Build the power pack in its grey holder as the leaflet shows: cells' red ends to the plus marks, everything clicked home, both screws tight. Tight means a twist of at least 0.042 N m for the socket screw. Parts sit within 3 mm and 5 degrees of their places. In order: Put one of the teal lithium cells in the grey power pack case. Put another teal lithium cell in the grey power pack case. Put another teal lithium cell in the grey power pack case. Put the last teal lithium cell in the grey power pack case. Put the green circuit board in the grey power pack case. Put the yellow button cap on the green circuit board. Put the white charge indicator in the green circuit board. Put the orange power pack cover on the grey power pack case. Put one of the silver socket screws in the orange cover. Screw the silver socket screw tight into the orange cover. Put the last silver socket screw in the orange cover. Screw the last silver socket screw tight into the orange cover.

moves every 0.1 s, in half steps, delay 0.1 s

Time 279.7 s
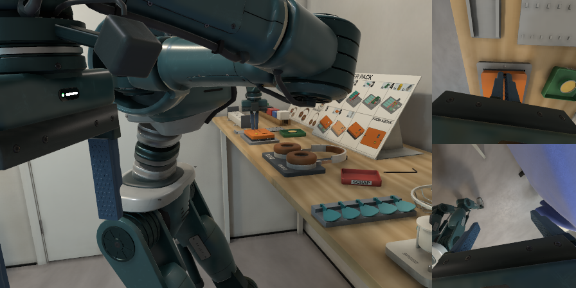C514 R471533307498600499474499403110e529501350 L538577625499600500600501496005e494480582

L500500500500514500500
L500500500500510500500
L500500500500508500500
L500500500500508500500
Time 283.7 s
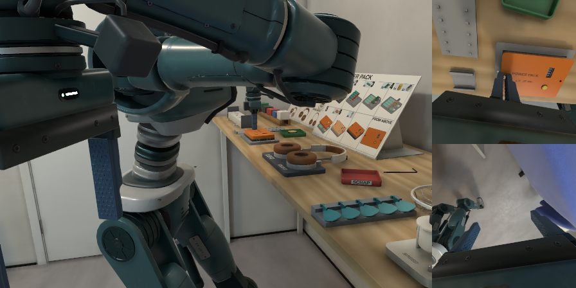C514 R471533307498600499474499403110e529501350 L538577626501600500499500400006e488485583

L500500500500530500500
L500500500500526500500
L500500500500538500500
L500500500500558500500
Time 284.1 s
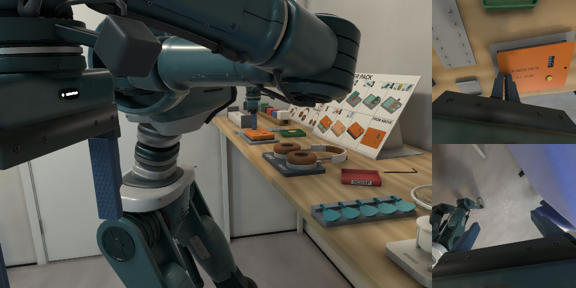C514 R471533307498600499474499403110e529501350 L538577626501600500477500403006e487486583

L500500500500574500500
L500500500500580500500
L498500499500580500500
L500500500501580498500
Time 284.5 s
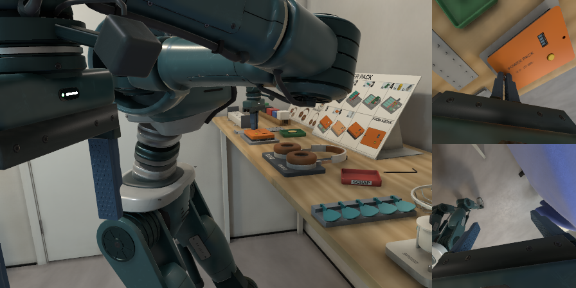C514 R471533307498600499474499403110e529501350 L539577626501600500431500427005e487488583

L500500500500470500500
hold
hold
hold
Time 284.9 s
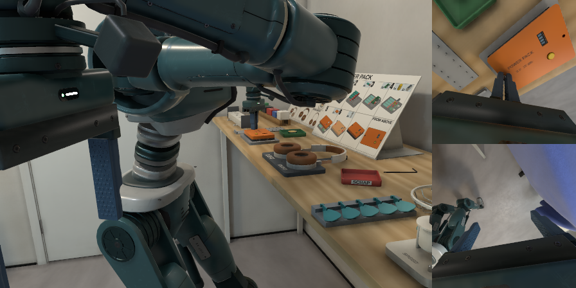C514 R471533307498600499474499403110e529501350 L539577626501600500436500423005e486488583

hold
L500500500500500500514
L500500500500500500507
hold
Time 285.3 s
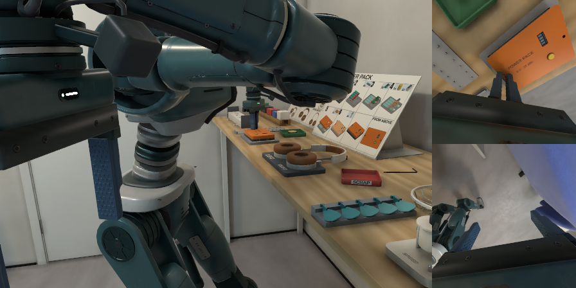C514 R471533307498600499474499403110e529501350 L539577626501600500436500423013e486488583

hold
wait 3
L500500500500476500500
L500500500500430500500
L502500501500396500500
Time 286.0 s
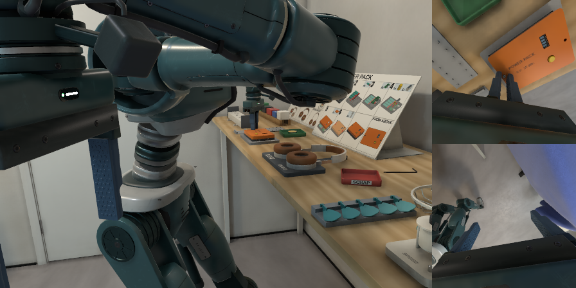C514 R471533307498600499474499403110e529501350 L538577626501600500446500416012e487488583

L502500501499384502500
L502500501500384500500
L502500501500408500500
L500500500500452500500
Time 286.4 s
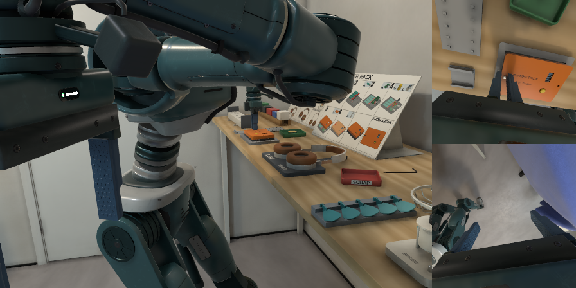C514 R471533307498600499474499403110e529501350 L538577626501600501523500403012e489485583

L500500500
hold
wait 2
L500500500500500500496
hold
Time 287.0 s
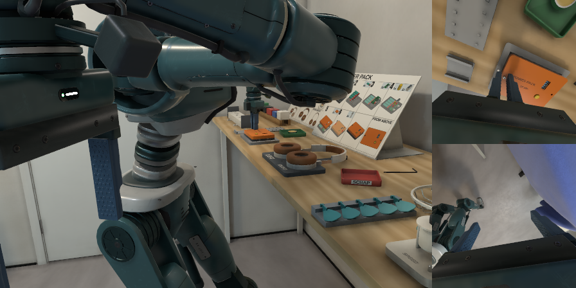C514 R471533307498600499474499403110e529501350 L538577626501600501535500406012e489484583

L500500500500500500496
L500500500500500500497
hold
hold
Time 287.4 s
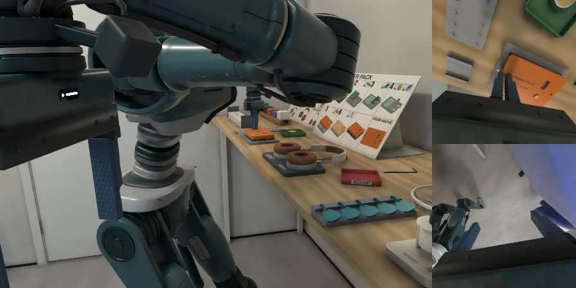C514 R471533307498600499474499403110e529501350 L538577626501600501535500406005e489484583

L500500500500500500504
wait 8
L500500500500506500500
L500500500500514500500
L500500500500520500500
L500500500500522500500
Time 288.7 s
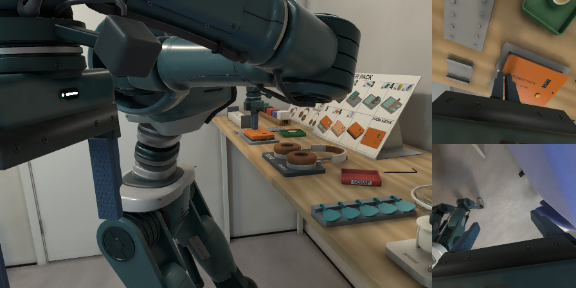C514 R471533307498600499474499403110e529501350 L538577626501600500529500404005e489485583

L500500500500522500500
L500500500500518500500
L500500500500512500500
L500500500500508500500
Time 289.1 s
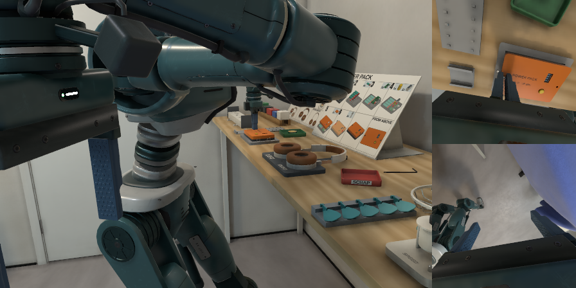C514 R471533307498600499474499403110e529501350 L538577626501600500517500401005e489485583

L500500500500508500500
L500500500500510500500
L498500499500516500500
L498500499500522500500
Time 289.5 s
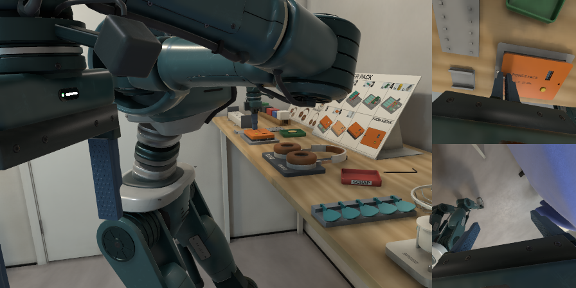C514 R471533307498600499474499403110e529501350 L538577626501600500510500401006e489485583

L500500500500524500500
L500500500500522500500
L500500500500522500500
L500500500500522500500
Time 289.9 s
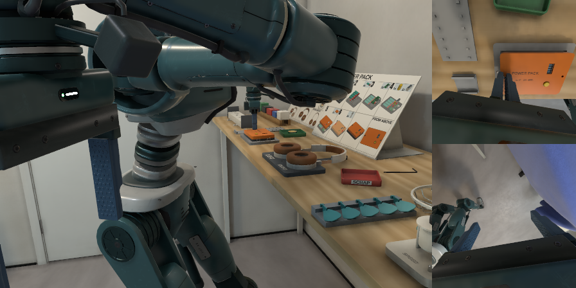C514 R471533307498600499474499403110e529501350 L538577626501600500493500400006e488486583

L500500500500524500500
L500500500500524500500
L500500500500522500500
L500500500500522500500
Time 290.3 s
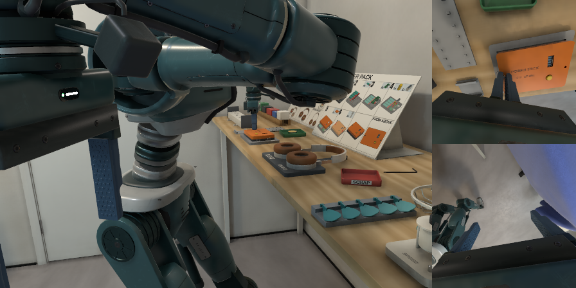C514 R471533307498600499474499403110e529501350 L538577626501600500476500403006e488487583

L500500500500522500500
L500500500500522500500
L500500500500522500500
L500500500500522500500
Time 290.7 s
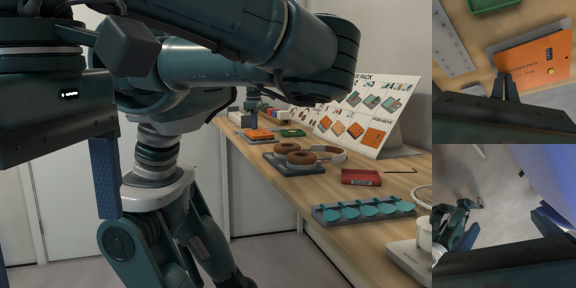C514 R471533307498600499474499403110e529501350 L539577626501600500463500407006e487487583

L500500500500522500500
L500500500500522500500
L500500500500522500500
L500500500500518500500
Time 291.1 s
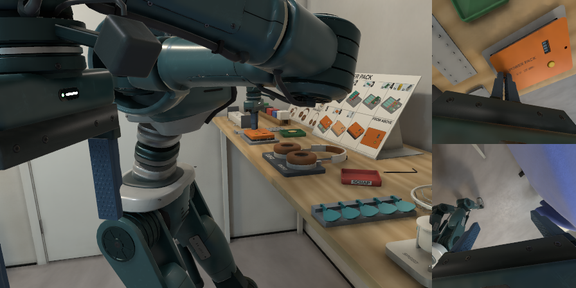C514 R471533307498600499474499403110e529501350 L539577626501600500447500415005e487488583

hold
hold
hold
L500500500500518500500
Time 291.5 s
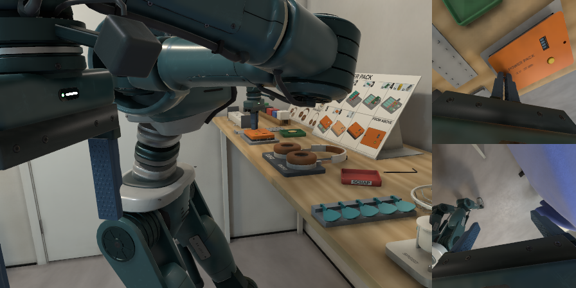C514 R471533307498600499474499403110e529501350 L539577626501600500442500419005e487488583

L500500500500550500500
L499500502501574498500
L499500502501584498500
L500500500500486500500
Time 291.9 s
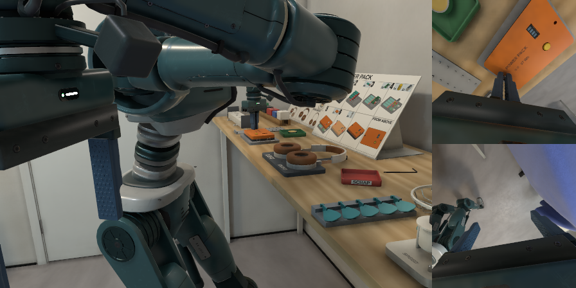C514 R471533307498600499474499403110e529501350 L539577626501600499416501446006e486489583

hold
hold
hold
hold
L500500500500500500515
